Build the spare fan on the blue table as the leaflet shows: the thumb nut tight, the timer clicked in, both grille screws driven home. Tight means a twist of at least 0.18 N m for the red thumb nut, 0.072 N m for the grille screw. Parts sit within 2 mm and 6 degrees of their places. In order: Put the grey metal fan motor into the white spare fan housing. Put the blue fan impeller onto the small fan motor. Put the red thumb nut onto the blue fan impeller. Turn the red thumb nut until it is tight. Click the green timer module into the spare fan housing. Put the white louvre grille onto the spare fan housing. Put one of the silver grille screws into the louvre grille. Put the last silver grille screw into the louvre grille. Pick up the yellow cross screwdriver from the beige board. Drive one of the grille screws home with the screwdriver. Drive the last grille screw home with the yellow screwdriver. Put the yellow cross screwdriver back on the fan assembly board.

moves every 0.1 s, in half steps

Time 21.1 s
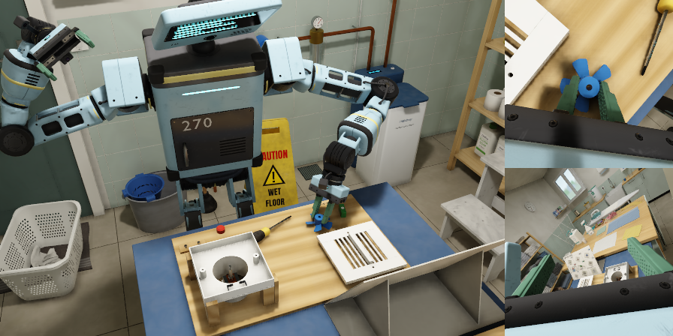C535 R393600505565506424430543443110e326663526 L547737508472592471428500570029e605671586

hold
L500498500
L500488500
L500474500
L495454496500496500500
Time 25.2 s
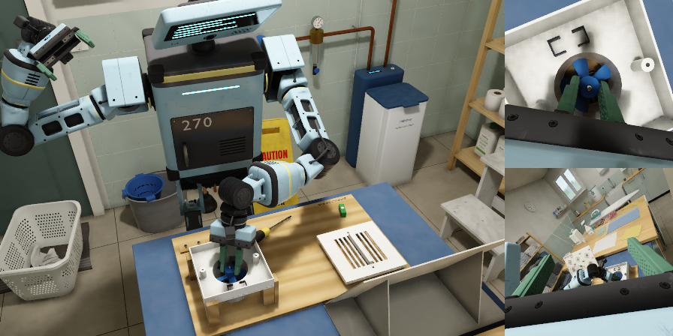C535 R393600506565506424430543443110e326663526 L480725447488592462405500530029e546685518

L500502500500500500515
L500502500500500500511
hold
hold
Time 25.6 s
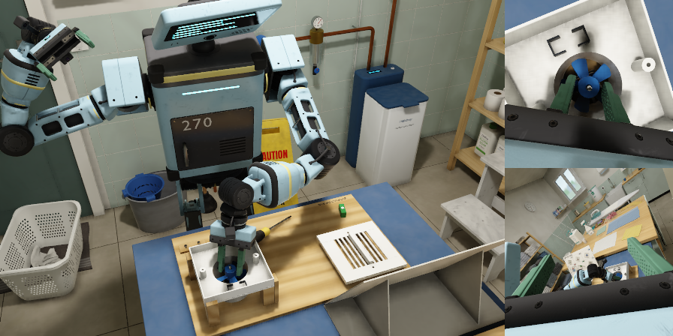C535 R393600505565506425430543443110e326663526 L480726447488592462405500530040e546685518

R495510497498500504500 L500492500
R487526490498500510500 L500478500
R474550479498498519495 L502456501500498500500
R461578471497496530500 L503434504
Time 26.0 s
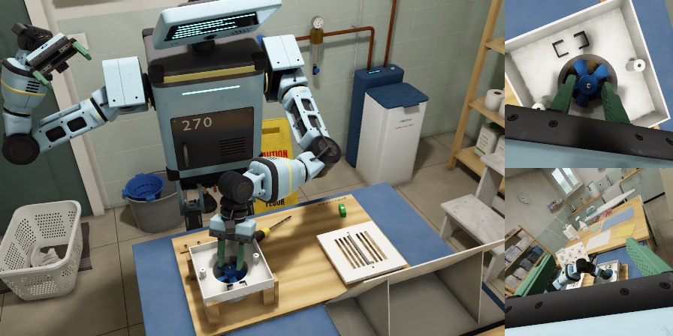C535 R389608502565512425427535442105e329669523 L481719448488592461404500529040e546683517

R454594465494494537496e540586485 L519436520493490501497
R452598465493494539500e530588516 L547462546486478502500
R452600465495494540496e519586544 L568484567480468504496
R452598466495492540500e515576562 L575492575479464503500
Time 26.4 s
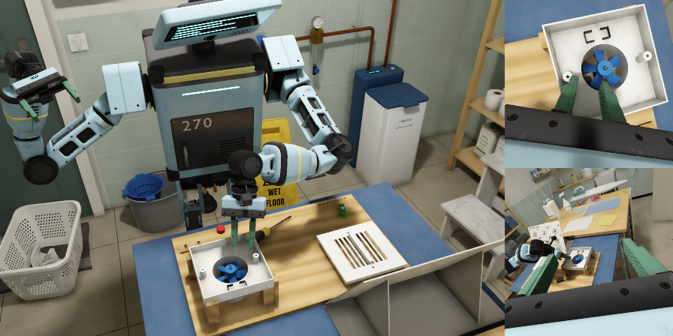C535 R379629494564526427423510436098e336689525 L492711458495586450401500511033e558684521

R450596466496490538497e510564573 L576494577479464501496
R448598465496490538500e506554582 L576494577478464501500e570506553
R451600464496488538497e503542588 L578496578478464499497e573480543
R450596466495488540500e498526590 L581492577478464496500e568456534
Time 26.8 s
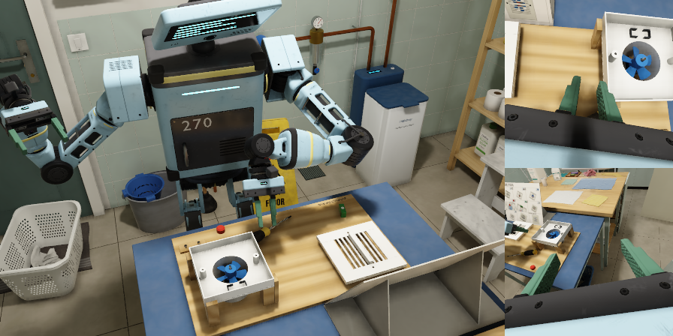C535 R368650487561540431430487430092e338701543 L509709475510576436401500485026e574684532

R456594466496486538496e493510587 L570494568482468496500e553456524
R464590468496484538500e494502570 L552496550488476497500e533464515
R477584469497484536497e499504539 L531498528493486497500e517476506
R496574471497482536500e503504517 L513502510e506490501
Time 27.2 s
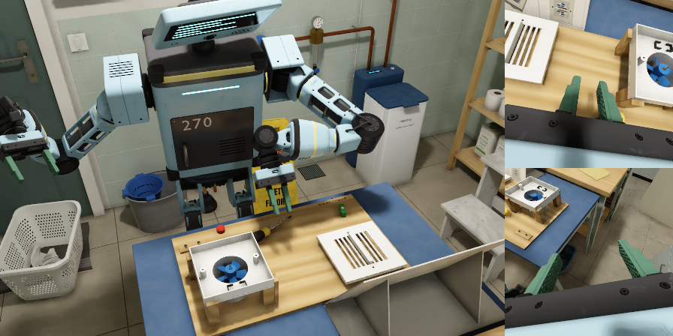C535 R361667481556552436443469424085e337703557 L518708484521570432404500471026e582677537

R518560475497482534497 L504504502
R536548479496480533500
R554540483497480534496
R575530486498478532500 L500500500500498500500
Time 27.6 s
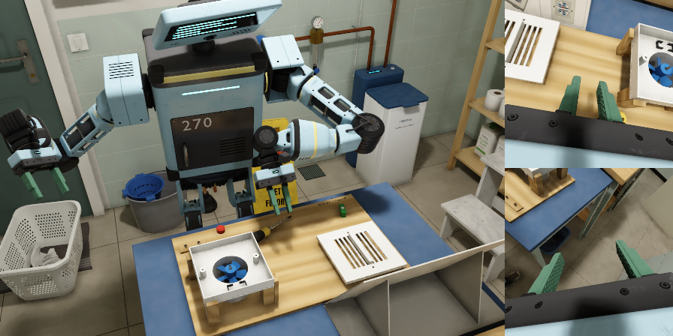C535 R371680475549566443467453418078e337702557 L518708485521570432405500470026e582677537

R590520487498478532497
R601514487499478530500
R606510490500476529496
R605508492501474527500
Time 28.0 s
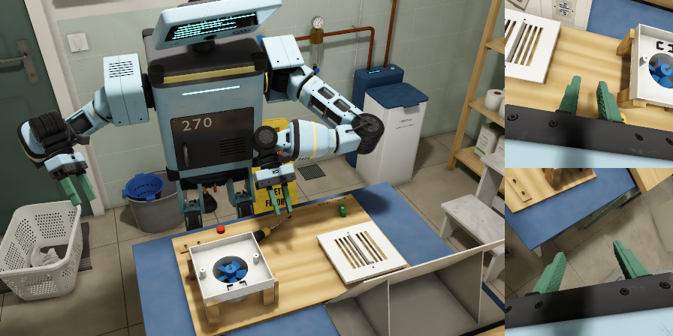C535 R393683473543576451494448415071e330690548 L518708485522570432405500469026e582677536

R591508494501478522497
R557504496500486515500
R532500497499492506500e491448472
R525500498500494504500e492454479
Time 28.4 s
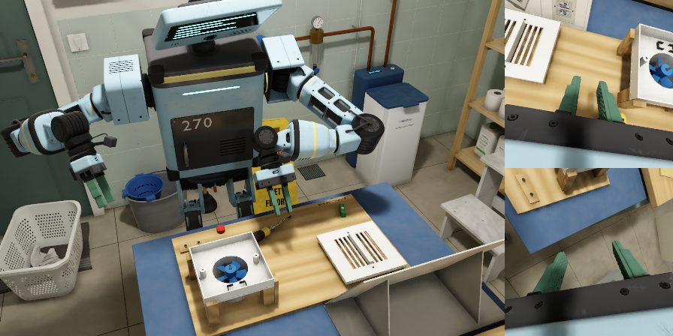C535 R405684473539581455508449415068e324671537 L518709485522570432405500469026e582677536

R525500498500494504500e495442478
R530498496500492504500e496432476
R523502498500494504500
R514504498500498504500e508492477
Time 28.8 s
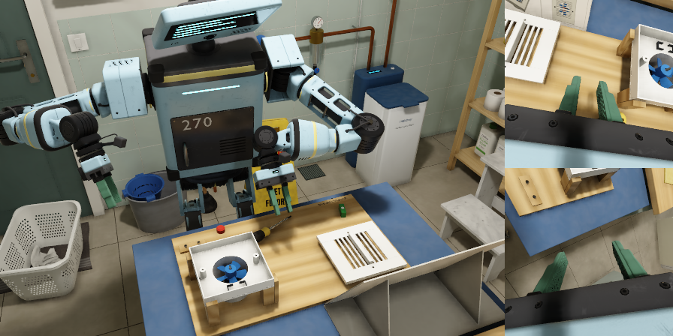C535 R410685472537582457515449415068e323658532 L518708484522570432405500469026e582676537

R519506498502496505497e524554458
R537504495503490508500e552592427
R555506495503486512500e574588407
R569506494503484517500
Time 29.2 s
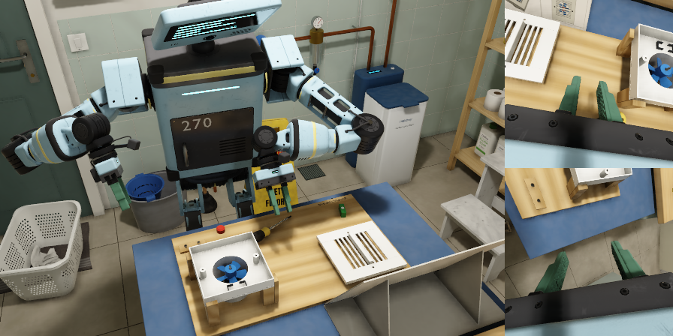C535 R419686471534586462526452416065e333673518 L518708484522570432405500469026e582677536

R579508495502480519496
R594508493504474520500e601508401
R605510492505470522497e599474405
R608510491505470522500e598454413
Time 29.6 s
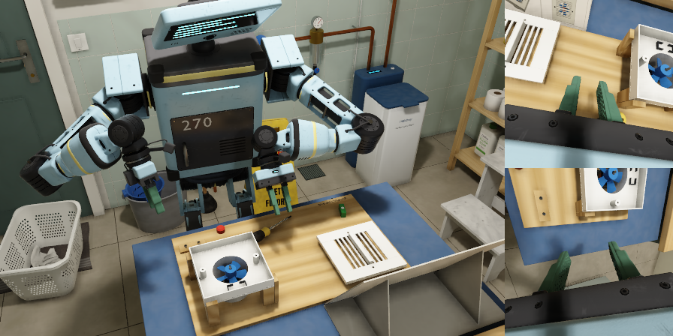C535 R437687470527591469546459422058e355676496 L518708485522570432405500469026e582676536

R601518501508468521497e588448429
R585530517509468519500e575460449
R566548539509468518496e564482468
R547568560509468518500e551506484
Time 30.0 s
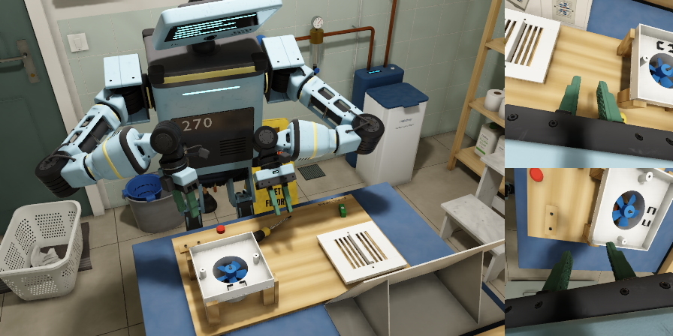C535 R457696475516597481572475436051e373668484 L518708485522570432405500469026e582677536

R535576571510468516497e544518490
R533580575512466517500e547528493
R533580575512466517496
R533578575513466515500
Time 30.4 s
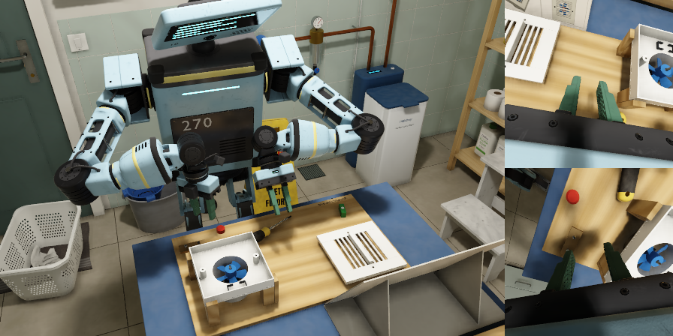C535 R463711490508599490587488452044e384673482 L518708485522570432405500469026e582677536

R531576572514468513500
R529570566512470512500
R522548548509480509500
R510522522505490503500
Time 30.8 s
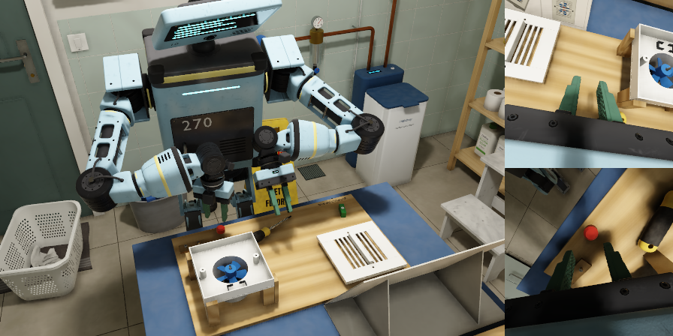C535 R470726504500600500596500472044e395681483 L518708485522570432405500469026e582677536

R500504504501498498497
R498500499
R500500500500500500500
hold
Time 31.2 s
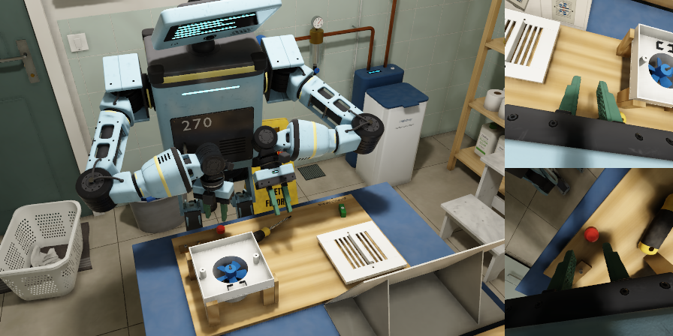C535 R469726504500600500596500472041e394682483 L518708485522570432405500469026e582677536

hold
hold
hold
R505524503
R511550505
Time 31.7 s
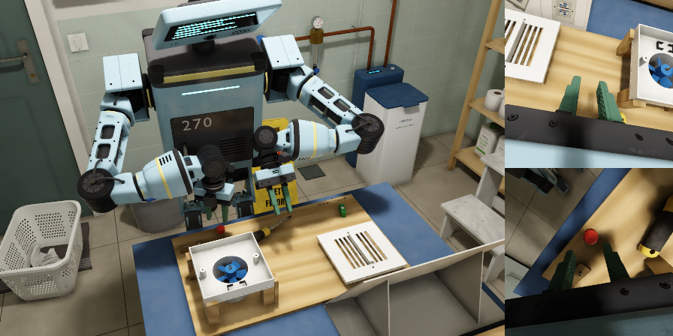C535 R470728504500600500596500472041e395682484 L518708485522570432405500469026e582677536

R508562506
R505560503
R502544501
R499524502500500500460
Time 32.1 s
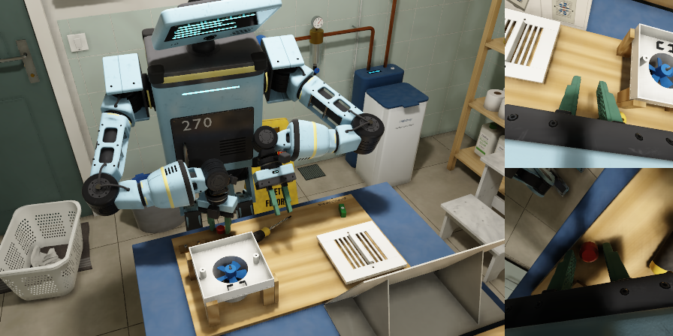C535 R471740505500600500596500472041e395688486 L518708485522570432405500469026e582677536

R500508500
hold
hold
hold
R500490500
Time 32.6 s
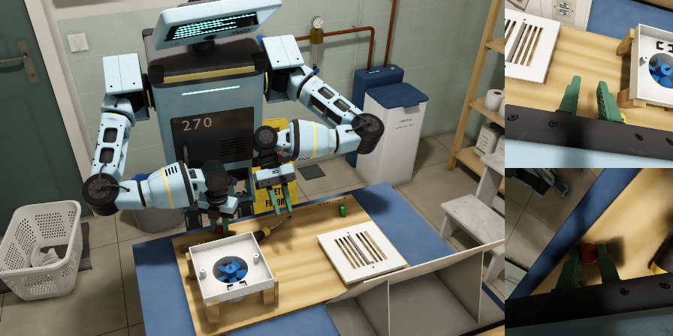C535 R471741505500600500596500472026e395688486 L518708485522570432405500469026e582677536

R501478498
R501460487500494500500
R504446473500486500500
R508434451500472500500
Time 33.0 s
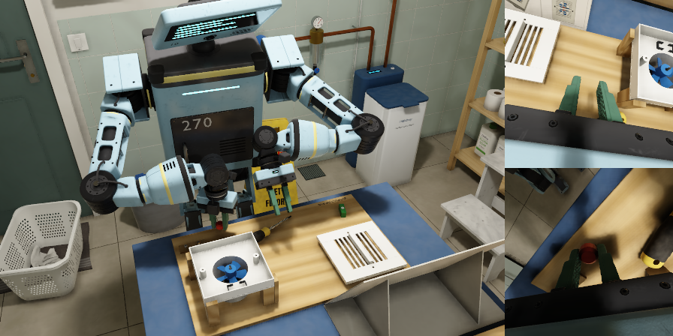C535 R472733502500600500597500477026e396684484 L518708485522570432405500469026e582677536

R512428433500462500500
R514428423500458500500
R513434420500456500500 L498500499
R513446416500456500500 L485500495e488488483
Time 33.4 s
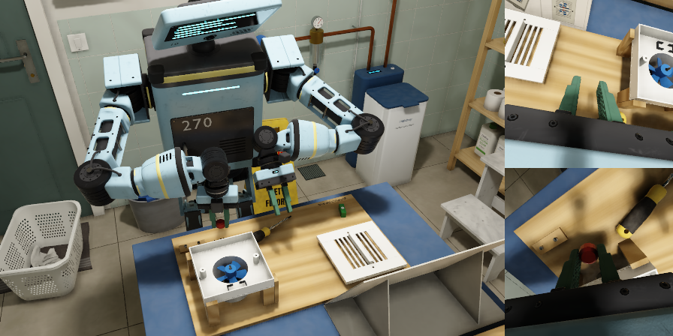C535 R474718486500600500600500508026e397671480 L518708484522570432405500469026e582677536

R513460411500458500500 L467502491e475476464
R513478405501458498500 L442502482502500501500e451464440
R513494400499456497500 L421504476e430454423
R512502398498456499500 L416504472e418444424
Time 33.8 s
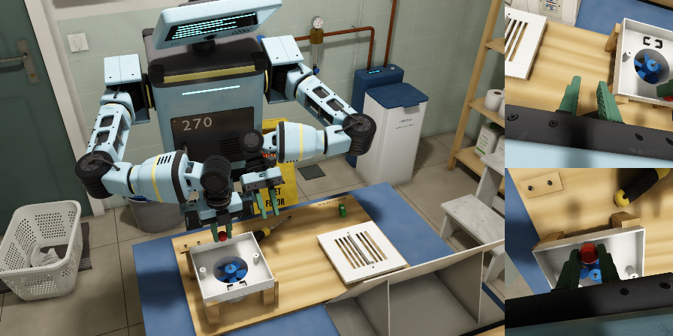C535 R478712466500600501592499539026e401665478 L506709481522571433405500469026e571669524

R512502402498458499500 L423506471e423442438
R510504425498468499500 L455518468e449456463
R508504451497480501500 L487530465e479474484
R506502474497490501500 L505530471e497490496
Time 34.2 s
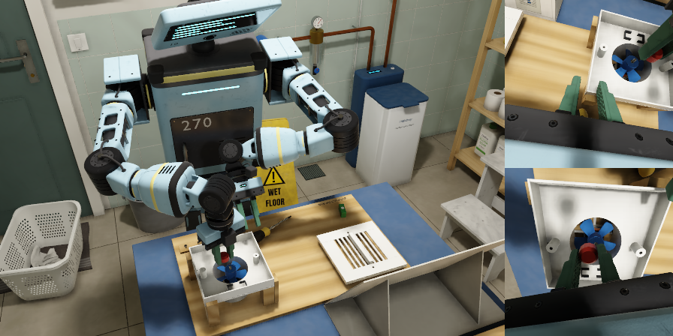C535 R480712449500600500580500560026e408662478 L496713474522571433405500469026e560660515

L508524477
L507518481
L505518485500500500474
hold
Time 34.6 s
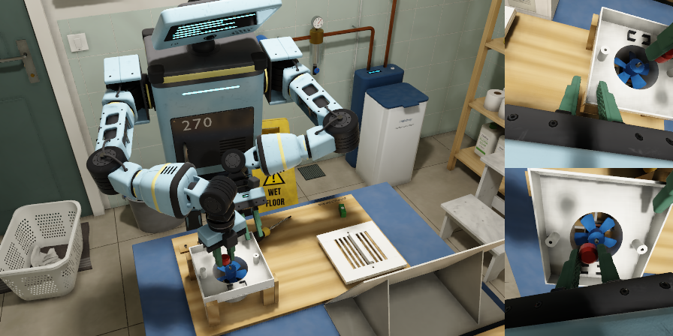C535 R481712448500600500579500561026e408662478 L497717470522571433405500469026e560661515

L501502498
L500500500
hold
hold
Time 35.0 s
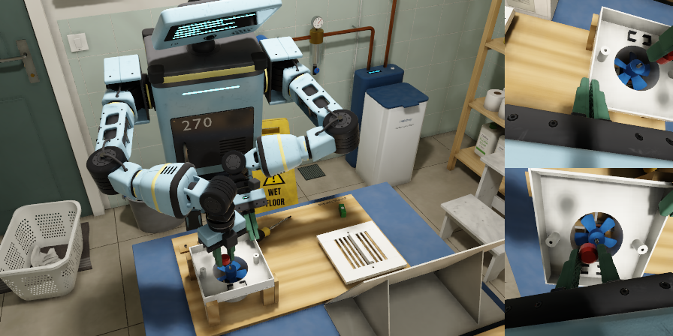C535 R481712448500600500579500561026e408662478 L497718469522571433405500469003e560661515

R510516507
R518530513
R515532511500498500500
R507524503
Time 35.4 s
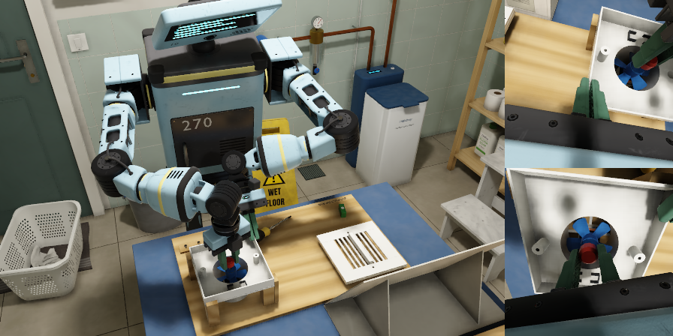C535 R483717450500600500579500562026e410664478 L497718469522571433405500469003e560661515

R502520501
R500518500
R500512500
hold
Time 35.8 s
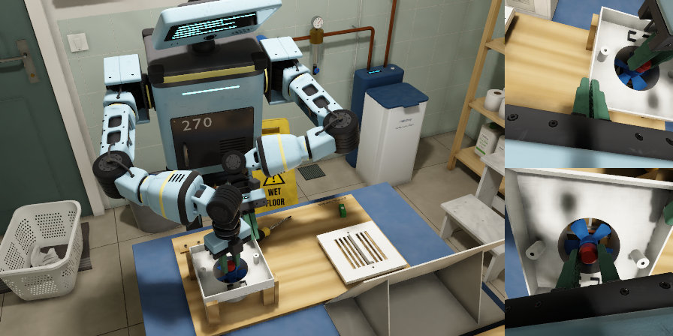C535 R484721450500600500579500562026e411666479 L497718469522571433405500469003e560661515

hold
R500504500500546500500
R500504500500592500500
R500504500500608500500
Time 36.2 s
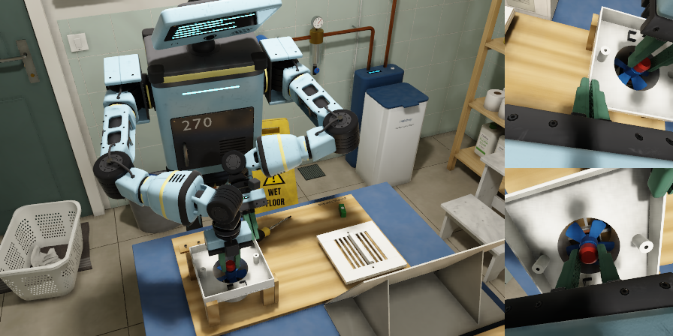C535 R483721450500600500597500523026e411666479 L497718469522571433405500469003e560661515

R500504500500606500500
R500504500500608500500e500518504
R500504500500608500500
R500504500500610500500
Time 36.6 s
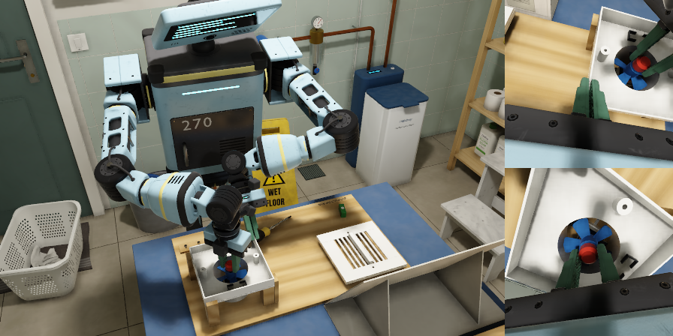C535 R483720450500600500584500446026e411669480 L497718469522571433405500469003e560661515

R502504501499610502500
R502504501499610502500
R500504500497608501500
R500504500498608499500
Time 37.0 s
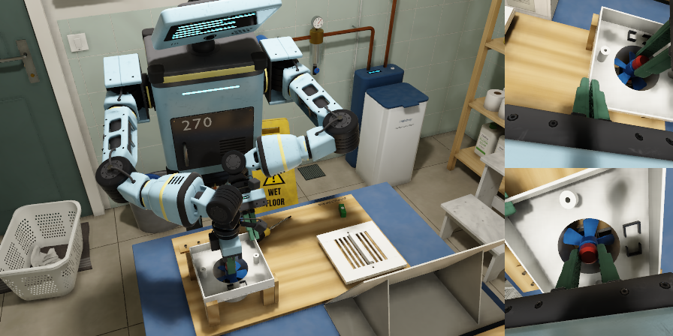C535 R483720450500600500528500404026e412671480 L497718469522571433405500469003e560661515

R500504500500608500500
R501504498499610502500e506522507
R501504498499610502500
R500506500499608502500
